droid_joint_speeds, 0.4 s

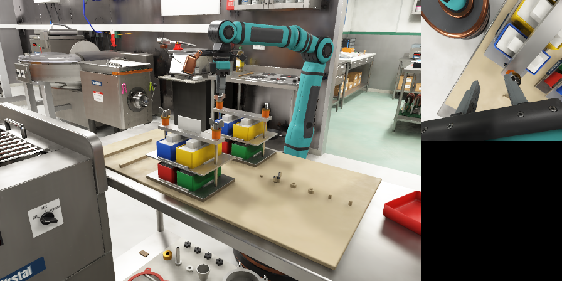R joints 37 -14 100 0 93 22, 419 -273 231, 0 0 -100, 86 51 0, 48. Base. Camera 1561 107 465, -88 -32 -34, -35 94 1

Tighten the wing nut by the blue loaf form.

[-0.11, 0.10, -0.08, -0.01, -0.01, -0.28, 0.57, 0.000, 0.000, 0.000]
